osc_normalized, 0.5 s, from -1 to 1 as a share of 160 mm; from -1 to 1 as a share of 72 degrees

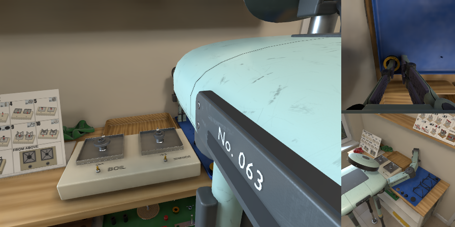R 836 48 26, 0 0 -100, -100 -6 0, 15. Base. Camera -74 233 443, 91 -13 -39, -15 -99 -4

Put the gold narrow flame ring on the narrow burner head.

[0.000, 0.000, -0.004, 0.000, 0.000, 0.000, 0.88, 0.000, 0.000, 0.000]
